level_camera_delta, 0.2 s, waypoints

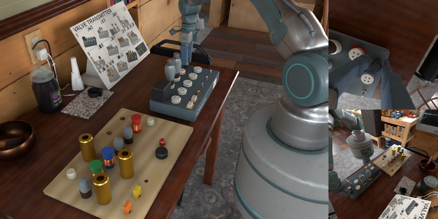R 107 611 1221, 1 100 -1, 37 0 93, 36. Camera 696, 0 59 80, 100 0 0

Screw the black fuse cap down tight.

R492500502500444501500
